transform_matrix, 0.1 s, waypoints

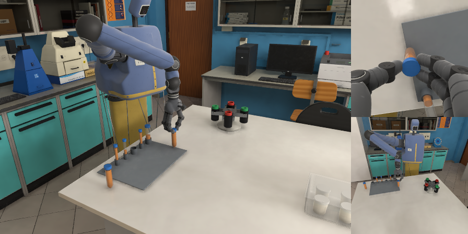R 654 -179 1029, 0 0 -100, 7 -100 0, 22, tips 0 -22 175, 15 21 177, -15 22 177. Base. Camera 1724 -1063 1666, -71 59 -38, 65 76 -2
matrix: 0.997 0.074 0.003 0.654 0.074 -0.997 -0.003 -0.179 0.003 0.003 -1.000 1.029; gripper: 0.022; thumb: 0.000 -0.022 0.175; index: 0.015 0.021 0.177; middle: -0.015 0.022 0.177
base: 0.000 0.000 0.000

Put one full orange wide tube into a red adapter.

matrix: 0.997 0.074 0.003 0.654 0.074 -0.997 -0.003 -0.174 0.003 0.003 -1.000 1.061; gripper: 0.007; thumb: 0.000 0.000 0.166; index: 0.015 0.003 0.170; middle: -0.015 0.005 0.171
base: 0.000 0.001 0.000
